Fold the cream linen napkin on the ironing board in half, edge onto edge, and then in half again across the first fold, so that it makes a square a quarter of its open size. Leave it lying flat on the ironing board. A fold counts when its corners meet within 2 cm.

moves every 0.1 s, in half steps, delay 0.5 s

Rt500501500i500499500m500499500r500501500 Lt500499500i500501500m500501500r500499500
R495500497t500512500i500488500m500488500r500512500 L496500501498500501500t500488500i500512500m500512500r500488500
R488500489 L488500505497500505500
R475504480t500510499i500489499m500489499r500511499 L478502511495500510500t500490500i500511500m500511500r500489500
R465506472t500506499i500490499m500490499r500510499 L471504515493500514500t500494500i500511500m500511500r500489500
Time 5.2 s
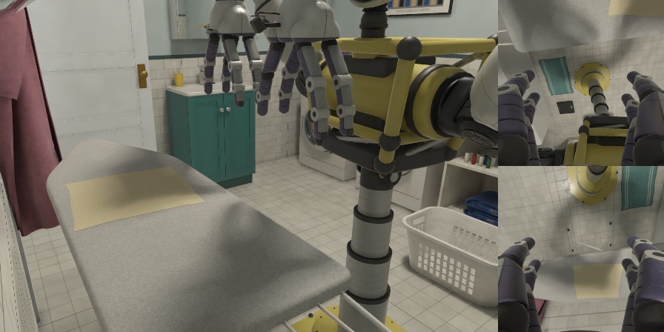C519 R489545521500600500542500409202t529383735i529616735m471616735r471384735e496441637 L527547448500600500458500591202t529617735i529383735m471383735r471617735e589485351

R457506466t500505500i500489500m500489500r500511500 L463506516492500518500t500495500i500511500m500511500r500489500
R455508463498498501500t500506500i500488500m500488500r500512500 L462506517493498519500t500494500i500511500m500511500r500489500
R453510461498498501500t500508500i500488500m500488500r500512500 L460508518491500521500t500493500i500511500m500511500r500489500
R453512461t500508500i500488500m500488500r500512500 L460510518491500521500t500492500i500511500m500511500r500489500
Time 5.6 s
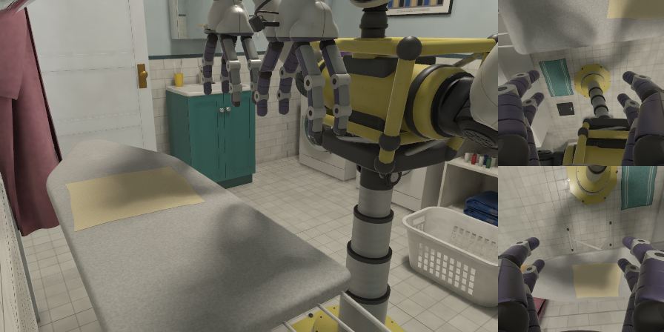C519 R486545519500600500543500409183t529396735i529604735m471604735r471396735e495442635 L525547450497600498458500591183t529605735i529396735m471396735r471604735e588484352

R453514461t500508500i500488500m500488500r500512500 L459512520491500521500t500492500i500511500m500511500r500489500e487480522
R455514460t500508500i500488500m500488500r500512500 L460512518493500522500t500492500i500511500m500511500r500489500e488480523
R455516463498498504500t500509500i500488500m500488500r500512500 L460510518493500522500t500491500i500511500m500511500r500489500e487482522
R455516463t500510500i500488500m500488500r500512500 L460512518491500521500t500491500i500511500m500511500r500489500
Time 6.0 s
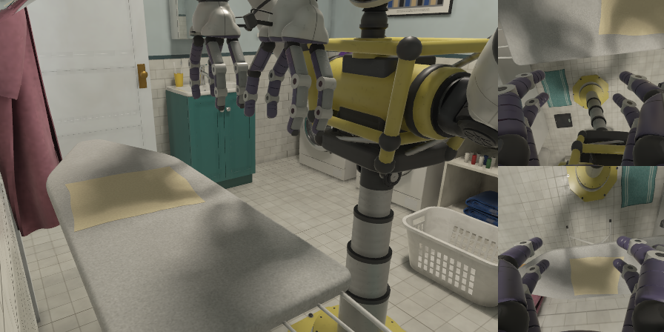C519 R476547511501600501543500410160t529404734i529589734m471589734r471411734e490444626 L516548453484598491457501590162t529597735i529409735m471409735r471591735e584480357

R455518463t500510500i500488500m500488500r500512500 L460516518491500521500t500491500i500511500m500511500r500488500
R455518463t500510500i500488500m500488500r500512500 L460516518494500521500t500491500i500512500m500512500r500488500
R455518463497500503500t500510500i500488500m500488500r500512500 L462516517494502521500t500490500i500512500m500512500r500488500
R456520461t500510500i500488500m500488500r500512500 L462516517491502521500t500490500i500512500m500512500r500488500
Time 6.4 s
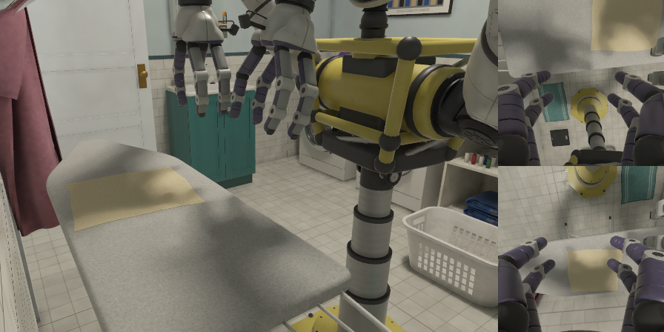C519 R466550502501600501544501410135t529415734i529575734m471575734r471425734e485448616 L506551457471594484456502590137t529586735i529423735m471423735r471577735e579476363

R455520463497498503500t500512500i500488500m500488500r500512500 L460516518491500521500t500490500i500512500m500512500r500488500
R456520464t500512500i500488500m500488500r500512500 L462518517493500519500t500489500i500512500m500512500r500488500
R457522463t500512500i500488500m500488500r500512500 L462520517493502519500t500488500i500512500m500512500r500488500e476488534
R457524463t500512500i500488500m500488500r500512500 L460520518491502521500t500488500i500513500m500512500r500488500
